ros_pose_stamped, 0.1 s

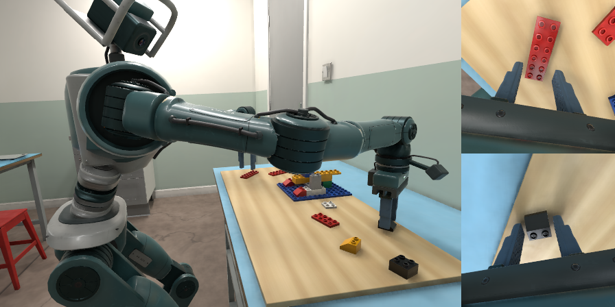R 584 -356 34, 0 0 -100, -90 -43 0, 42. L 460 175 57, 0 0 -100, 56 -83 0, 43. Base. Camera 56 -759 325, 33 92 -21, 94 -35 -5
right_pose: {position: {x: 0.5836, y: -0.3565, z: 0.0342}, orientation: {x: -0.847, y: 0.532, z: -0.001, w: 0.000}}
right_gripper: {position: 0.0420}
left_pose: {position: {x: 0.4603, y: 0.1753, z: 0.0573}, orientation: {x: -0.957, y: -0.291, z: 0.001, w: 0.001}}
left_gripper: {position: 0.0426}
base: {forward: 0.0000, left: 0.0000, turn_left: 0.000}

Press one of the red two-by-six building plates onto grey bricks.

right_pose: {position: {x: 0.5835, y: -0.3557, z: 0.0319}, orientation: {x: -0.847, y: 0.532, z: -0.001, w: 0.001}}
right_gripper: {position: 0.0045}
left_pose: {position: {x: 0.4602, y: 0.1754, z: 0.0573}, orientation: {x: -0.957, y: -0.291, z: 0.001, w: 0.001}}
base: {forward: 0.0000, left: 0.0002, turn_left: 0.000}
